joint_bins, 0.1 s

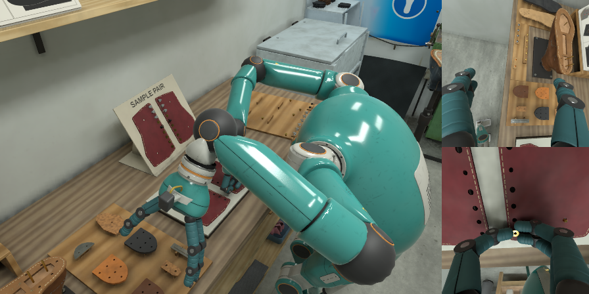R joints 129 16 -88 98 -80 74 24, 326 146 846, -1 0 -100, -11 -99 0, 3, tips 0 -12 130, 12 7 131, -12 10 131. L joints 117 147 -62 119 -94 104 -5, 244 625 1129, 20 54 -82, 98 -7 19, 126, tips 0 75 145, 12 -74 147, -12 -74 147. Torso joints 392. Base. Camera -18 894 1611, 37 -72 -58, -89 -46 0

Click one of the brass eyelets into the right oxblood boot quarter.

128 128 128 128 128 128 128 0 128 129 128 128 127 128 128 127 128 128 128 128 128 128 128 128 255 128 128 128 128 128 128 128 128 128 128 128 128 128
